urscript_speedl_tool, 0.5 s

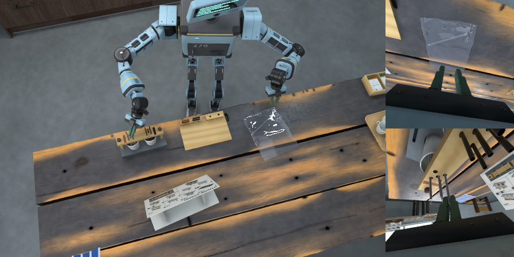R -362 1748 726, -32 72 -62, 89 1 -45, 5. L 504 1738 938, 8 94 -33, 97 0 25, 26. Base. Camera 2741, 0 92 40, 100 0 0

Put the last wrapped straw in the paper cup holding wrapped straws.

speedl(in_tool([0.014, 0.000, 0.014, 0.00, 0.00, 0.00]), a=5) # right
rq_move(209) # right
speedl(in_tool([0.000, 0.000, 0.000, 0.00, 0.00, 0.00]), a=5) # left
rq_move(195) # left
set_base([0.000, 0.000, 0.000])
